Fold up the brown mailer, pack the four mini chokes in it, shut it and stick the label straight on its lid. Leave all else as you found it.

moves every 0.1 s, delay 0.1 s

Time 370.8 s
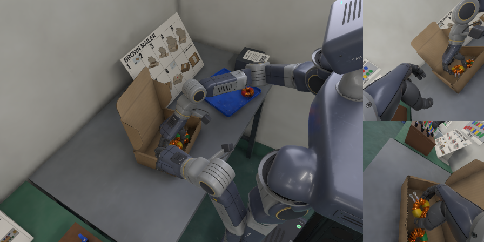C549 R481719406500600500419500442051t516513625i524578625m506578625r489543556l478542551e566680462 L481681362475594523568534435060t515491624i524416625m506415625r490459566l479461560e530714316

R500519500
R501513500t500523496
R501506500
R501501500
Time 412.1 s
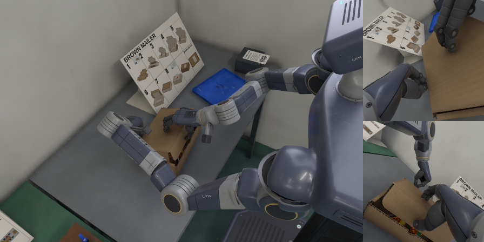C549 R484703411473595512410470531067t516505624i524586625m506586625r490541560l478540554e566684458 L446714415500600500479500402000t516453622i523449625m508452624r490457557l478459551e489684339

R502503502493500484500i500502500 Lt498523503i501485501l501501507
R502504501492500483500t499500500 Lt499519503i501483500m499486502r500501505
R501505501492500484500t500501500 Lt500508501i499487499m499494501r500500502l500501502
R501507500493500487500m499498500 Li499491499r500500502l500500501
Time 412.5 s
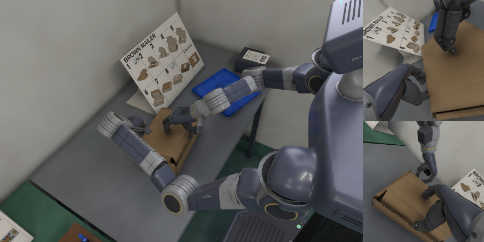C549 R486705411497600501406496533070t515504625i524588625m507590625r490541560l478540554e561681457 L446714415500600500479500402027t515474624i524431625m507432625r490460564l479461559e489684339

R501508499495500489500e493495499 L500498499i499500500
R502509499497500493500m499497500 L495495497t501502500i500504501
R502508500 L489489493i500505501
R501497501501500502500 L488479481
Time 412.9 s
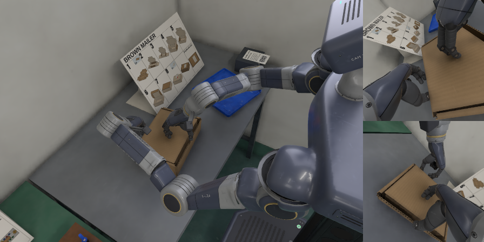C549 R487708411510599495406511532068t515505625i524587625m506588625r490541560l478540554e560681456 L444713415500600500479500402031t515476624i523429625m506431625r490460566l479461559e488682339

R502486503502500504500m500498501 L490470468500499500500t500499500
R507478508502496506500i500502500m500501501r500499501l500500501 L495467460501497500500t500499500
R514477514502490507500m501502500r500500502 L503469458502495500500
R519479519502487507500r500500503l501500502e531500520 L517476462503490500500
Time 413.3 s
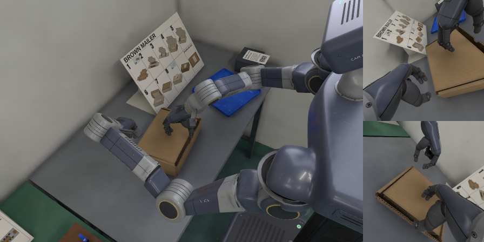C549 R488702413503600498404504528068t515505625i524589625m506587626r490541561l478540555e564680461 L441700400499600501482501402030t515476624i523430626m506431625r490460566l479461559e487684330

R522482521501486507500r500500503e537501520 L529484466504485499500
R522484522501485507500m500501500l500500502 L534489468504483499500
R522485522501485506500r500500502l500500502 L535490470504483500500
R521484522501485506500r500500502 L535491471505483500500
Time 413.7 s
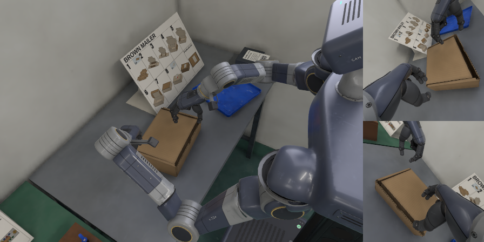C549 R496694423493600499400493506070t515505625i524589625m506589625r490541564l478540557e581681469 L453693386497600508504508400030t515476624i523430626m506431625r490460566l479461559e498697320

R519484520501486506500l500500502 L535493470505483499500
R512490512501492504500 L534493470505483499500
R505497503 L532493472505484499500
Rl501499501 L520496483503490499500
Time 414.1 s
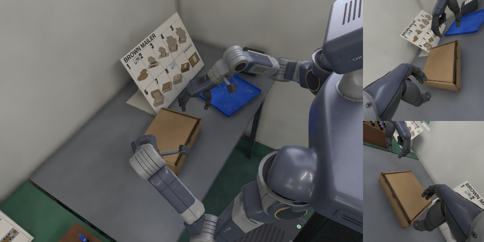C549 R502689431485599499402485490070t515505625i524589625m506589625r490541566l478540559e591683470 L469689374494599515529516406030t515475624i523430626m506431625r490460566l479461559e512707316

hold
hold
L501500500
hold
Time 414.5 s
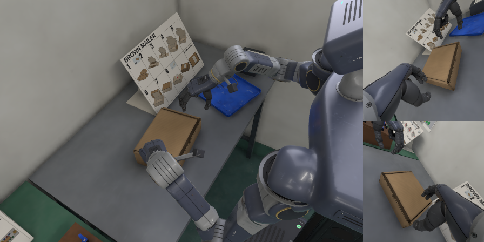C549 R502689431486599499401486490070t515505625i524589625m506589625r490541566l479539560e591683470 L472689371494598516535517408030t515475624i523430626m506431625r490460566l479461559e514708316

hold
hold
hold
L500500500
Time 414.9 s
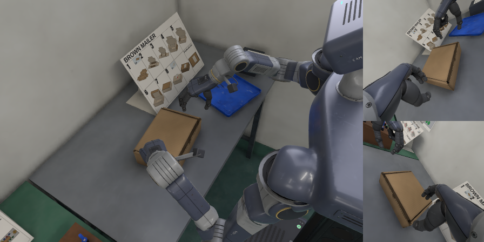C549 R502689430486599499401486490070t515505625i524589625m506589625r490541566l479539560e591683470 L472689371494598516535517408030t515475624i523430626m506431625r490460566l479461559e514708316

R500500499
R500500499 L500500499
hold
hold
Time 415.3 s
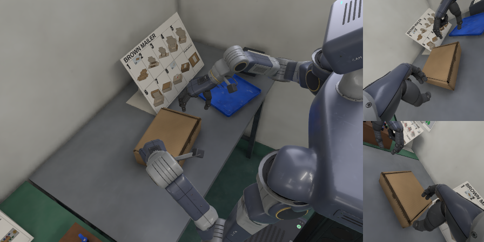C549 R502689430486599499401486490070t515505625i524589625m506589625r490541566l479539560e591683470 L472689371494598516535517408030t515475624i523430626m506431625r490460566l479461559e514708316

hold
B497498497
B486495490
B472490480
B460485471
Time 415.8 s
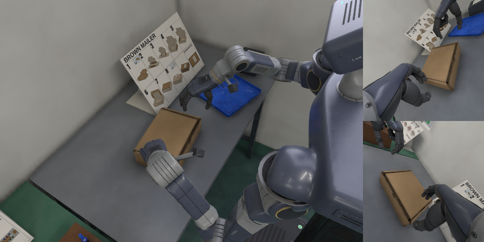C549 R506690432487599499401487492070t515505625i524589625m506589625r490541566l479539560e601683469 L475690373495599516533517407030t515475624i523430626m506431625r490460566l479461559e519708317

B451482465
B447481462
B449481463
B456484468
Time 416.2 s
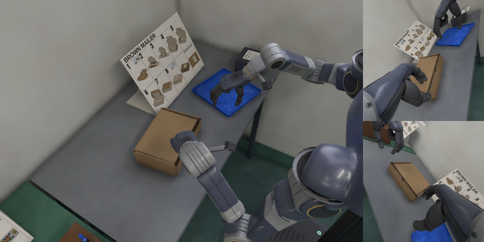C549 R540689435485599501401485503070t515505625i524589625m506589625r490541566l479539560e637683462 L503689380496598517523517404030t515475624i523430626m506431625r490460566l479461559e539708320

B466488475
B479492484
hold
hold
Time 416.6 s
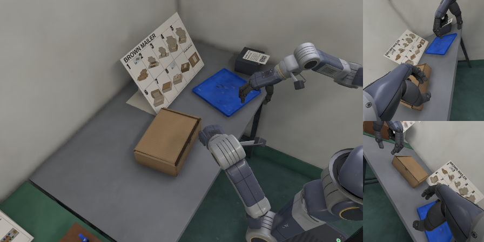C549 R560689435485599502402485510070t515505625i524589625m506589625r490541566l479539560e653683457 L518689383497598517516517403030t515475624i523430626m506431625r490460566l479461559e548708321

hold
hold
R504498498500500500500
hold
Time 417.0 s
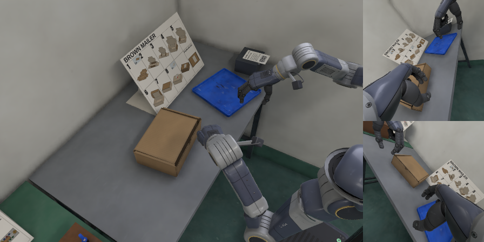C549 R557690436486599501401486510070t515505625i524589625m506589625r490541566l479539560e653683458 L516689384497599517516517403030t515475624i523430626m506431625r490460566l479461559e547708321

hold
hold
hold
hold
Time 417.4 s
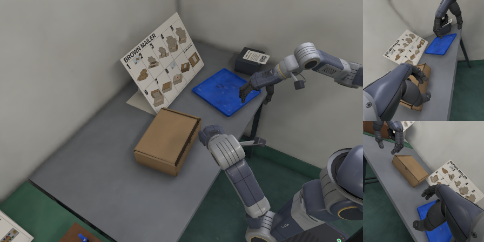C549 R558689436486599501401486510070t515505625i524589625m506589625r490541566l479539560e653683458 L517689384497598517516517403030t515475624i523430626m506431625r490460566l479461559e548708321

R514501518503503505500t500505500i500493500m500494500
R527503537505507509500t500512500i500487500m500488500
R532505542506508510500i500487500m500488500e547524469
R531507541506507510500t499511500i500488500m500488500e542523464
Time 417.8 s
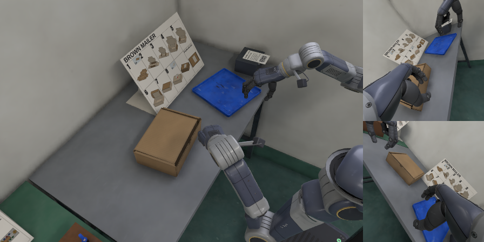C549 R565690447478597507404477516054t516512625i524580625m506581625r490541566l479539560e668690450 L517689384497598517516517403030t515475624i523430626m506431625r490460566l479461559e548708321

R530508542506507510500t499510500i500495500m500493500e536523459
R530508542506508510500i500496500m500495500e529520457
R531507541506508510500t500503500i500496500m500496500e522517459
R531506542506508510500t501502499i500499500m500498499e516514463
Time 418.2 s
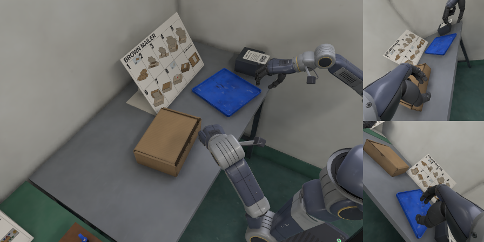C549 R576694467464591518411460523035t515523625i524572625m506572625r490541566l479539560e682699432 L517689384497598517516517403030t515475624i523430626m506431625r490460566l479461559e548708321

R531505543506508510500t501514497i499493499m500492498r500500498l500500498e511511469
R531504542506508510500t500504499i500499500m500498500r500499500l500500499e507508474
R530504541507508510500t501511498i499494499m500495499r500500498l500501498e504506479
R529504541507508510500t500493501i501502500m500503501r500500501l500500501
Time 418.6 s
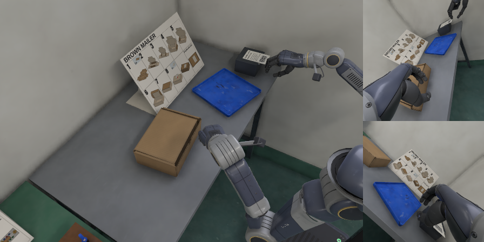C549 R589696487453582531422444530022t515531623i523568625m506567624r490540565l479539559e686703420 L517689384497598517516517403030t515475624i523430626m506431625r490460566l479461559e548708321

R530504541506508510500i500502501
R530505541506508510500e490508492
R528508540506507510500e482511495
R522513538506507509500e482509501
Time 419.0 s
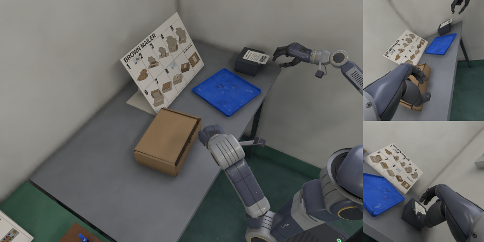C549 R601698507445571543436430533030t515525624i523570626m506569625r490540566l479539560e682706416 L517689384497598517516517403030t515475624i523430626m506431625r490460566l479461559e548708321

R507525532505505506500e483506505
R493535523503503503500e483505507
R492525511
hold
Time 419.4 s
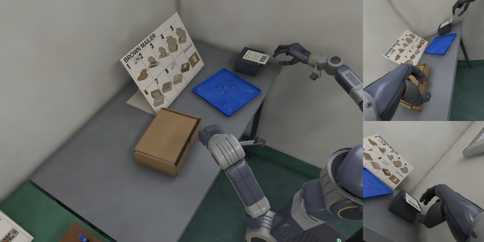C549 R601709520442564550445424533030t515524624i523570626m506569625r490540566l479539560e676708418 L517689384497598517516517403030t515475624i523430626m506431625r490460566l479461559e547708321

hold
R500498498500500500500
hold
hold
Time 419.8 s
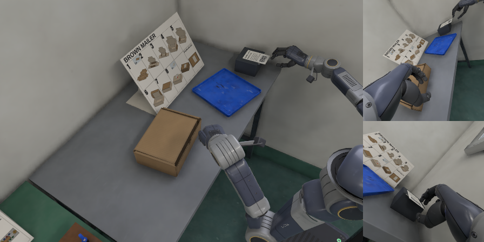C549 R601710520442564550445423533030t515524624i523570626m506569625r490540566l479539560e676708418 L517689384497598517516517403030t515475624i523430626m506431625r490460566l479461559e547708321

hold
hold
hold
R500498498
hold
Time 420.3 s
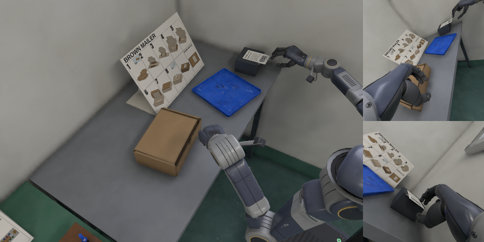C549 R601710520442564550445424533030t515524624i523570626m506569625r490540566l479539560e676708418 L517689384497598517516517403030t515475624i523430626m506431625r490460566l479461559e547708321

hold
hold
R492501505
R484503510
R482502511
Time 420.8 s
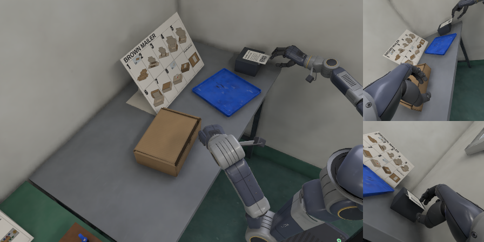C549 R599710522442564550444424533030t515524624i523570626m506569625r490540566l479539560e675708421 L517689384497598517516517403030t515475624i523430626m506431625r490460566l479461559e547708321

R485500511
R487499509
R488499507
R493499503
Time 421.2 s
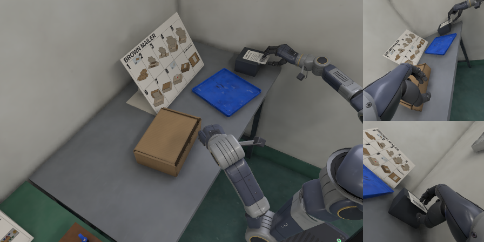C549 R592711526442564550444424533030t515524624i523570626m506569625r490540566l479539560e673706427 L517689384497598517516517403030t515475624i523430626m506431625r490460566l479461559e547708321

hold
hold
Rt500503500i500495499m500496500
R500499499t500504500i500494499
Ri500494500m500495501
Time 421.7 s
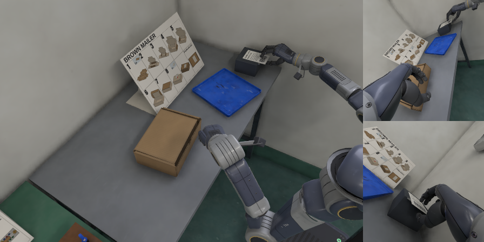C549 R590711527442564550445424533027t515525624i523567625m506567625r490540566l479539560e672706427 L517689384497598517516517403030t515475624i523430626m506431625r490460566l479461559e547708321

Rt500503500i500496500m500495500
Rt500503500i500496500m500495500
Ri500495500m500494500
Rt500503500m500495500
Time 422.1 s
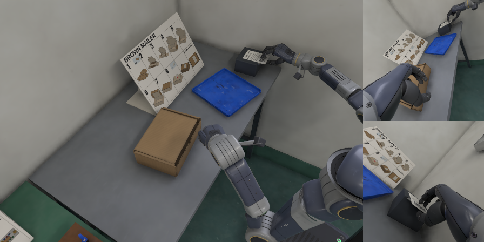C549 R590711527442564550445424533017t516529624i523561625m506561625r490540566l479539560e672706427 L517689384497598517516517403030t515475624i523430626m506431625r490460566l479461559e547708321

Rt499503500i500496500m500495500
Rt499503501i500495500m500494500
Rt500503501i500495500m500495500
Rt500504500i500495500m500495500
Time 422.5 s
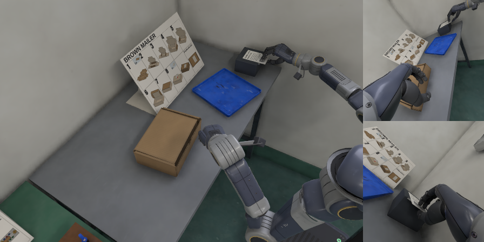C549 R590711527442564550445424533008t515532625i523556626m506555626r490540566l479539560e672706427 L517689384497598517516517403030t515475624i523430626m506431625r490460566l479461559e547708321

Rt500502499i500497500m500498499
Rt501510497i499496498m500495497r500500499l500500499
Rt502517494i498493496m499491494r500500497l501500497
Rt502521492i498490495m499489494
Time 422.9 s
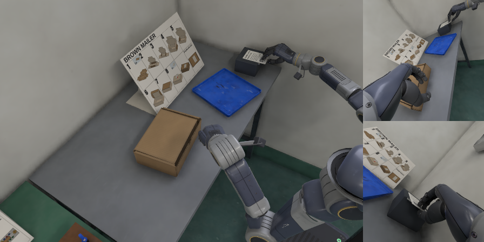C549 R590710527442564550445423533004t515535624i524554626m506554626r490540565l479539559e672706427 L517689384497598517516517403030t515475624i523430626m506431625r490460566l479461559e547708321

Rm499488494r500500497
R500502499t502513495i498489495m499487493r500500497l501500497
hold
Rr500500497
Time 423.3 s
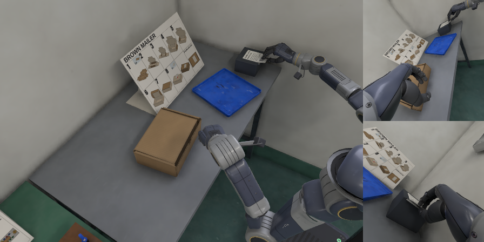C549 R590710527441563551445423533000t515540622i524553625m506554625r491540561l480539555e672706427 L517689384497598517516517403030t515475624i523430626m506431625r490460566l479461559e547708321

Ri497490496r499500497l500500498
Rl500500498
hold
Rr500501498l500501499
R501502498 L497500500t500497500i500505500m500504500
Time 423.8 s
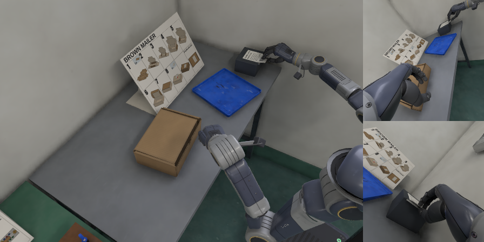C549 R590710527441563551445423533000t515540623i523553625m506553625r490540558l479539553e672706427 L517689384497598517516517403030t515475624i523430626m506431625r490460566l479461559e547708321

R505498497 L482501506498499500500t500496500i500506500m500505500
R509493495r500501499l500501499e509497498 L465503512496498499500i500506500m500505500
R512486492e513496497 L458502514496498499500t499496500i500506500m500505500
R512479492500500500500e514495498 L457501513496497500500t499496500i500506500m500505500
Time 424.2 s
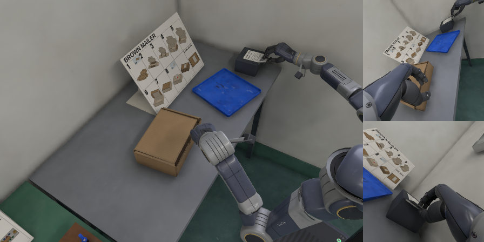C549 R592708526442564550445423533000t515540623i523551624m506550624r490541557l479541552e675705426 L506690387498599513518513403021t516472624i523436626m506436625r490460566l479461559e540703323

R509468494m500493496r500501499l500501499e517491505 L456502513496497500500i500506500m500505500
R506459496e520485512 L456503514496498500500t500496500m500505500
R502455495e521481515 L456503514497497500500t500496500m500504500
R496457490 L456503514497497500500t500496500
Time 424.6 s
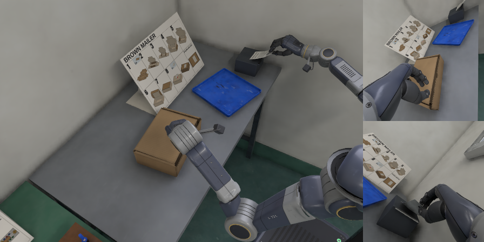C549 R596693524442564550445423533000t515540623i523551624m506549623r490542556l478542551e684699430 L486691392499600506522506403010t515467624i523443626m506442625r490460566l479461559e529694327

R483469481500499500500 L455503514496497501500i500501500m500501500
R468483472 L455502514496497501500t501495499i500504499m500503499r500500499
R460494468500499501500t500514495i498491497m499492497r499501500 L454503515496498500500t500498500i500501500m500501500r499500500
R458499467500499501500 L456503513497498500500m500499500
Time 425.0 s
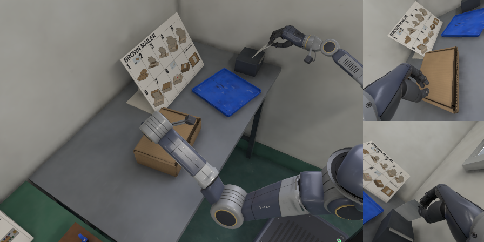C549 R586682514441564550444424532000t516540623i523551624m506549623r490542556l478542551e683699432 L466693398500600500526500403003t515463624i524445625m506445625r490460566l479461559e519681333

R458500466500499500500 L474501508498498501500i500498500m500499500r500500501
R459500466500499500500t501517494i499491496m499492496 L492500502m500499500
R460499465500499500500
R459498464
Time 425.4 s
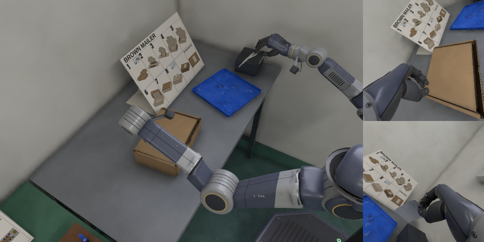C549 R568682499440564548444424532000t515539624i523550624m507549624r490543556l478542551e668707427 L456694400501600497528497404004t515463624i523444625m506444625r490460566l478461559e516675336

R458498466501499500500
R458499468
R459500467500499500500
R460501466500499500500
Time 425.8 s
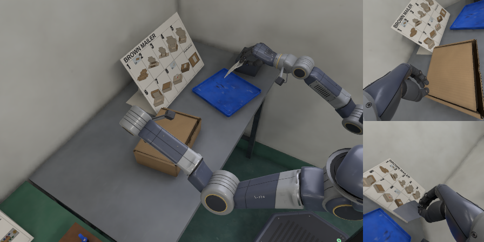C549 R550682483440564548443424531000t516539624i524549624m507549625r490543556l478542551e654711423 L456694400500600497528497404004t515463624i524444625m506444625r490460566l478461559e517675336

R461500465e476500502
R460500465500499500500e475498504
R460499465500498501500e473496504
R460500465
